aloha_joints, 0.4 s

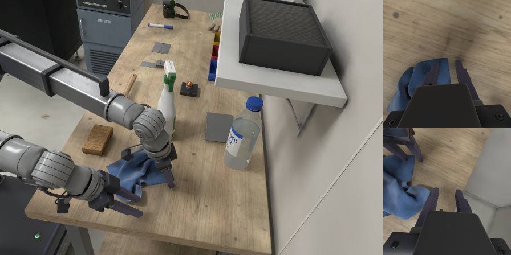R joints 11 72 72 25 -57 -41, 725 -218 63, 60 25 -76, 38 -92 0, 32. L joints -22 168 168 -11 -80 47, 787 -82 15, 24 11 -97, 41 -91 0, 32. Torso joints 654. Camera 837 -596 714, -1 73 -68, 99 12 12
[-0.387, 0.168, 0.168, -0.195, -1.392, 0.825, 0.40, 0.197, 0.072, 0.072, 0.442, -1.001, -0.722, 0.40, 0.654]

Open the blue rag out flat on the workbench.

[-0.387, 0.169, 0.169, -0.197, -1.391, 0.822, 0.40, 0.196, 0.072, 0.072, 0.440, -1.002, -0.719, 0.40, 0.655]
